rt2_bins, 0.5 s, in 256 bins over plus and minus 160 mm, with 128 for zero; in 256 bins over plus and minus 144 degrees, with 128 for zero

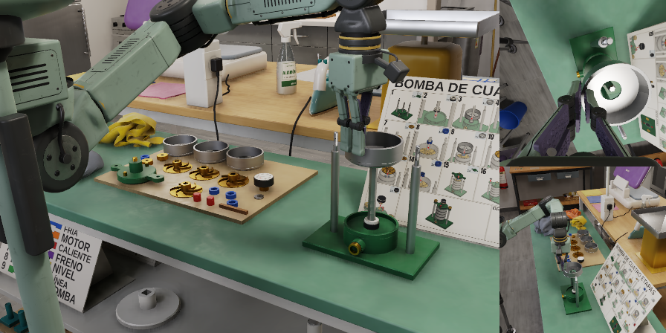R 557 -374 215, 0 0 -100, 96 -28 0, 4. Base. Camera -210 -719 495, 75 55 -36, 58 -81 -4

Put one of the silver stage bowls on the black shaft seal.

0 129 130 58 128 128 128 255 128 128 128
